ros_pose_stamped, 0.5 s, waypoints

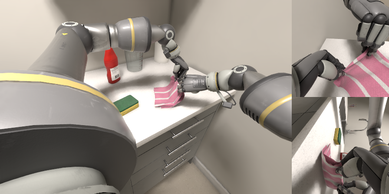R 581 353 69, 19 69 -70, -90 40 16, 0, tips 11 36 104, 14 46 106, 6 38 53, -9 36 47, -18 35 43. L 624 427 71, -13 7 -99, -85 51 15, 0, tips 10 -38 103, 19 -44 106, 3 -47 108, -10 -38 103, -23 -40 92. Camera 242 74 359, 41 68 -61, 86 -52 0
right_pose: {position: {x: 0.5811, y: 0.3529, z: 0.0687}, orientation: {x: -0.477, y: 0.788, z: 0.269, w: 0.281}}
right_gripper: {position: 0.0000}
right_thumb: {thumb_x: 0.0107, thumb_y: 0.0358, thumb_z: 0.1038}
right_index: {index_x: 0.0136, index_y: 0.0465, index_z: 0.1060}
right_middle: {middle_x: 0.0056, middle_y: 0.0378, middle_z: 0.0530}
right_ring: {ring_x: -0.0090, ring_y: 0.0357, ring_z: 0.0469}
right_little: {little_x: -0.0185, little_y: 0.0353, little_z: 0.0430}
left_pose: {position: {x: 0.6236, y: 0.4268, z: 0.0712}, orientation: {x: 0.489, y: -0.869, z: -0.065, w: 0.040}}
left_gripper: {position: 0.0000}
left_thumb: {thumb_x: 0.0104, thumb_y: -0.0378, thumb_z: 0.1035}
left_index: {index_x: 0.0192, index_y: -0.0440, index_z: 0.1061}
left_middle: {middle_x: 0.0030, middle_y: -0.0465, middle_z: 0.1076}
left_ring: {ring_x: -0.0103, ring_y: -0.0379, ring_z: 0.1025}
left_little: {little_x: -0.0231, little_y: -0.0403, little_z: 0.0920}

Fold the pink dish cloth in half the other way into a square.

right_pose: {position: {x: 0.6203, y: 0.3279, z: 0.0287}, orientation: {x: -0.505, y: 0.778, z: 0.207, w: 0.311}}
right_thumb: {thumb_x: 0.0204, thumb_y: 0.0767, thumb_z: 0.0731}
right_index: {index_x: 0.0246, index_y: 0.0025, index_z: 0.0700}
right_middle: {middle_x: 0.0056, middle_y: 0.0370, middle_z: 0.0534}
right_ring: {ring_x: -0.0091, ring_y: 0.0360, ring_z: 0.0466}
right_little: {little_x: -0.0180, little_y: 0.0344, little_z: 0.0436}
left_pose: {position: {x: 0.6638, y: 0.4026, z: 0.0295}, orientation: {x: 0.490, y: -0.872, z: -0.001, w: -0.001}}
left_thumb: {thumb_x: 0.0205, thumb_y: -0.0779, thumb_z: 0.0726}
left_index: {index_x: 0.0146, index_y: -0.0153, index_z: 0.0886}
left_middle: {middle_x: 0.0045, middle_y: -0.0281, middle_z: 0.0969}
left_ring: {ring_x: -0.0103, ring_y: -0.0387, ring_z: 0.1025}
